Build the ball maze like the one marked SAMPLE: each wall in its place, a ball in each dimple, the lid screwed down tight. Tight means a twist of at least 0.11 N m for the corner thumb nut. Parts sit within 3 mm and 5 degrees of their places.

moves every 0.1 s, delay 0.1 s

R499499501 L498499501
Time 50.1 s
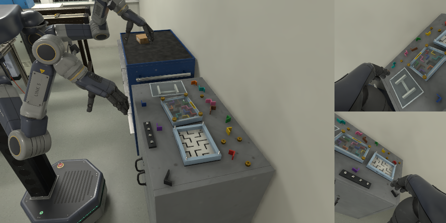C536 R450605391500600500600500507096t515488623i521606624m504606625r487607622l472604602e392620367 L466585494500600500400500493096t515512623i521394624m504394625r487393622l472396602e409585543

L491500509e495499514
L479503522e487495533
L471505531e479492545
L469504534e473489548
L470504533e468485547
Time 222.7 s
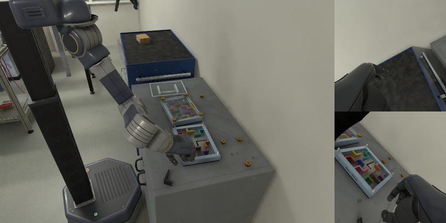C536 R509640366508600505585491552010t515529624i515565625m506544574r490540566l479539560e461625408 L442567580500600500410500456096t515512623i521394624m504394625r487393622l472396602e357559593

R491501493501484500500e467501463
R491501493501483500500e470496464
R490502493500482499500e474492466
R491503492500482499500e479489470
R491505492501483500500e484487473
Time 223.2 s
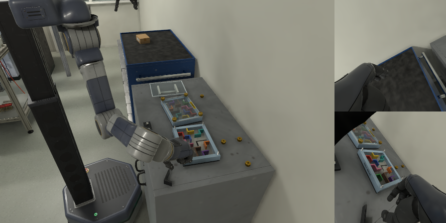C536 R505640363506600508567491574010t515529624i515565625m506544574r490540566l479539560e448623392 L441567580500600500410500456096t515512623i521394624m504394625r487393622l472396602e357559593

R491509492500483500500e488487476
R492514493500484500500e492489483
R493519494500488500500e497493490
R495520496500492499500
R498516498
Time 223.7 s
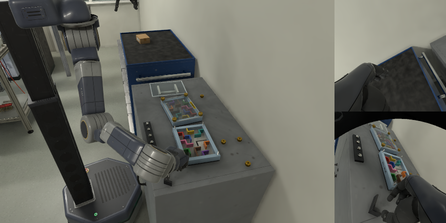C536 R501648359503600509541490591010t515529624i515565625m506544574r490540566l479539560e442617381 L441567580500600500410500456096t515512623i521394624m504394625r487393622l472396602e358559593

R499510499500499500500
R499504500
hold
hold
hold
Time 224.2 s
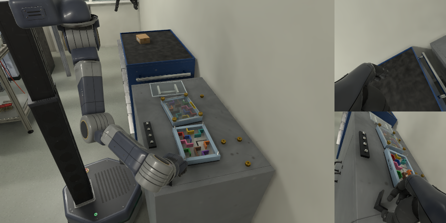C536 R501652359503599510539490592010t515529624i515565625m506544574r490540566l479539560e442617381 L441567580500600500410500456096t515512623i521394624m504394625r487393622l472396602e357559593

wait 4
R498504500
R497508500
R497510500500500499500
R497510500
R498506500
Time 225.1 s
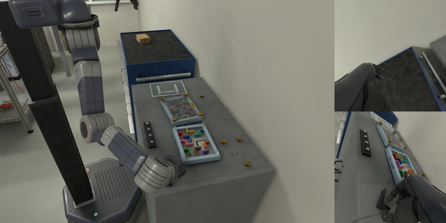C536 R500655359504599510539490592010t515529624i515565625m506544574r490540566l479539560e441618382 L441567580500600500410500456096t515512623i521394624m504394625r487393622l472396602e357559593

hold
hold
Rt500504500i500497500
Rt500505500i500496500
Rt500505500i500496500
Rt500504500i500495500
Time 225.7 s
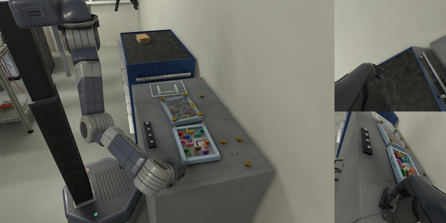C536 R500657359504599510539490592006t515531624i515563625m506544574r490540566l479539560e441618382 L442567580500600500410500456096t515512623i521394624m504394625r487393622l472396602e357559593

Rt500504500i501496500
Rt500504500i501495500
Rt500504500i501495500
Rt500504500i500495500
Rt500505500
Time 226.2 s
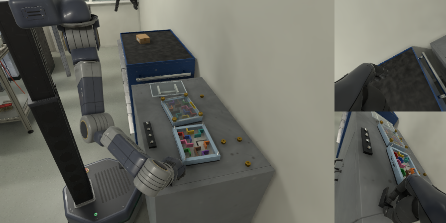C536 R500657359504599510539490592000t515537624i516556626m506544574r490540566l479539560e441618382 L441567580500600500410500456096t515512623i521394624m504394625r487393622l472396602e357559593

Rt500503499i500496499
Rt500507497i501493497m500500497r500500497l500500497
Rt501506497l501500497
Rt501509497i502491497m500500497r500500497
Rm500500497r500500497l501501498
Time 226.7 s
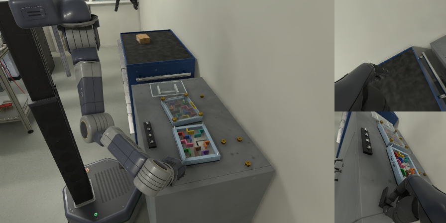C536 R500657359504599509539490592000t515539624i516554625m506544571r490540563l479539557e441618382 L442567580500600500410500456096t515512623i521394624m504394625r487393622l472396602e357559593

Rm500500497l500500498
Rm500500497r500500497l500500498
Rm500500497l500500498
hold
R499496500m500500497r500501498l500501498
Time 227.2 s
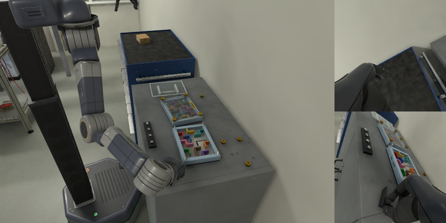C536 R500657359504599510539490592000t515539624i517554626m506544567r490540559l479540554e441618382 L441567580500600500410500456096t515512623i521394624m504394625r487393622l472396602e357559593

R499492500
R499488500
R499485501500501500500m500501500r499502499l500501499
R500480503
R501476506500503500500e498499498
